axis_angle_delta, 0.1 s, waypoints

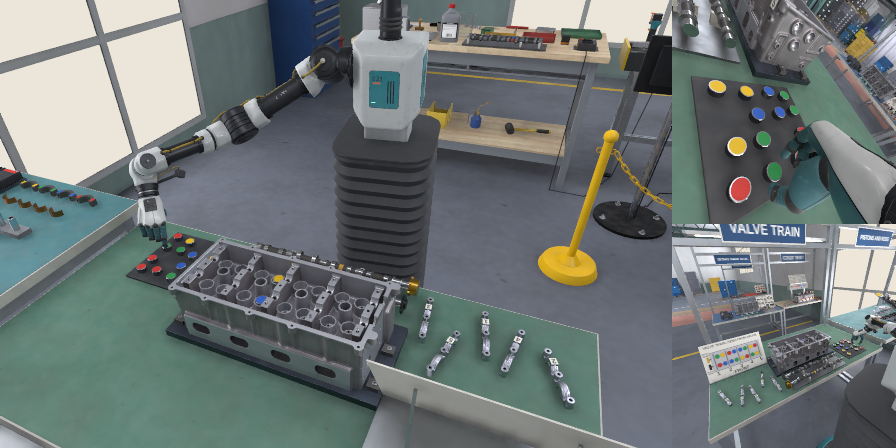R 424 -602 36, 0 0 -100, 82 57 0, 22, tips 15 21 124, 15 73 125, 6 43 74, -10 40 66, -22 39 59. Base. Camera 1360 218 853, -79 -23 -57, -27 96 -3

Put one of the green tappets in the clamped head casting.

position: 0.4 0.0 -1.9; gripper: 2.3; thumb: 0.0 -0.1 0.0; index: 0.0 0.1 0.0; middle: 0.0 0.0 0.0; ring: 0.0 0.1 -0.1; little: 0.0 0.0 -0.1
base: 0.0 -0.1 0.0
